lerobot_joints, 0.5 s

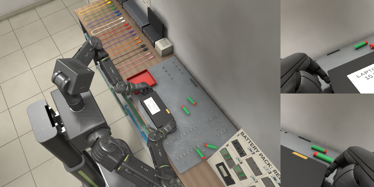R joints 53 56 -100 122 -27 -52 123, 465 -116 31, 40 41 -82, 90 -3 43, 12, tips 9 22 104, 12 57 105, 6 37 62, -9 33 56, -18 33 50. L joints 70 52 -121 123 -28 -60 136, 461 119 31, 41 -40 -82, -90 -6 -42, 13, tips 9 -22 105, 12 -58 105, 6 -37 62, -8 -34 55, -18 -33 50. Torso joints 711. Base. Camera 103 -617 1370, 19 49 -85, 88 -47 -7
{"right_j1.pos": 52.9, "right_j2.pos": 56.2, "right_j3.pos": -99.7, "right_j4.pos": 122.3, "right_j5.pos": -27.3, "right_j6.pos": -51.9, "right_j7.pos": 123.2, "right_grip.pos": 15, "right_thumb_x.pos": 9.0, "right_thumb_y.pos": 21.6, "right_thumb_z.pos": 104.2, "right_index_x.pos": 12.3, "right_index_y.pos": 56.6, "right_index_z.pos": 105.0, "right_middle_x.pos": 5.6, "right_middle_y.pos": 36.5, "right_middle_z.pos": 61.9, "right_ring_x.pos": -8.7, "right_ring_y.pos": 33.4, "right_ring_z.pos": 55.6, "right_little_x.pos": -18.1, "right_little_y.pos": 32.9, "right_little_z.pos": 49.8, "left_j1.pos": 70.5, "left_j2.pos": 52.3, "left_j3.pos": -121.3, "left_j4.pos": 123.3, "left_j5.pos": -28.3, "left_j6.pos": -59.8, "left_j7.pos": 135.8, "left_grip.pos": 16, "left_thumb_x.pos": 9.2, "left_thumb_y.pos": -21.6, "left_thumb_z.pos": 104.6, "left_index_x.pos": 12.1, "left_index_y.pos": -57.7, "left_index_z.pos": 105.4, "left_middle_x.pos": 5.7, "left_middle_y.pos": -36.6, "left_middle_z.pos": 62.0, "left_ring_x.pos": -8.3, "left_ring_y.pos": -33.7, "left_ring_z.pos": 55.2, "left_little_x.pos": -18.1, "left_little_y.pos": -33.0, "left_little_z.pos": 49.7, "t1.pos": 711.4, "forward.pos": 0.0, "left.pos": 0.0, "turn_left.pos": 0.0}

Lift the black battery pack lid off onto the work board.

{"right_j1.pos": 58.4, "right_j2.pos": 61.5, "right_j3.pos": -101.6, "right_j4.pos": 124.2, "right_j5.pos": -15.2, "right_j6.pos": -41.7, "right_j7.pos": 118.1, "right_grip.pos": 13, "right_thumb_x.pos": 26.9, "right_thumb_y.pos": 22.6, "right_thumb_z.pos": 103.8, "right_index_x.pos": 13.1, "right_index_y.pos": 55.4, "right_index_z.pos": 104.9, "right_middle_x.pos": 5.5, "right_middle_y.pos": 36.4, "right_middle_z.pos": 61.3, "right_ring_x.pos": -8.7, "right_ring_y.pos": 33.3, "right_ring_z.pos": 55.7, "right_little_x.pos": -17.7, "right_little_y.pos": 33.0, "right_little_z.pos": 48.9, "left_j1.pos": 77.0, "left_j2.pos": 58.2, "left_j3.pos": -124.0, "left_j4.pos": 125.5, "left_j5.pos": -20.8, "left_j6.pos": -46.8, "left_j7.pos": 133.0, "left_grip.pos": 13, "left_thumb_x.pos": 25.2, "left_thumb_y.pos": -21.6, "left_thumb_z.pos": 104.6, "left_index_x.pos": 12.9, "left_index_y.pos": -55.6, "left_index_z.pos": 104.6, "left_middle_x.pos": 5.7, "left_middle_y.pos": -36.6, "left_middle_z.pos": 62.1, "left_ring_x.pos": -8.3, "left_ring_y.pos": -34.3, "left_ring_z.pos": 55.4, "left_little_x.pos": -17.9, "left_little_y.pos": -33.1, "left_little_z.pos": 49.7, "t1.pos": 711.1, "forward.pos": 0.0, "left.pos": -0.1, "turn_left.pos": 0.0}
